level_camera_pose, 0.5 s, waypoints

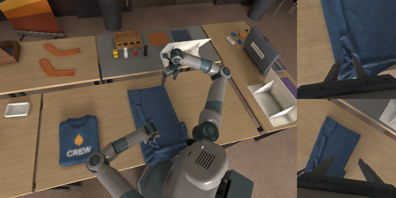R 217 942 699, 0 100 0, 83 0 56, 100. L 87 1165 314, 5 100 1, 97 -5 24, 46. Base. Camera 1253, 6 86 50, 100 -7 0
R554736425500600500583500556100 L522791328505600501597495524046 B500500500

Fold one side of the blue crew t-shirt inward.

L524807328505600501597494524046
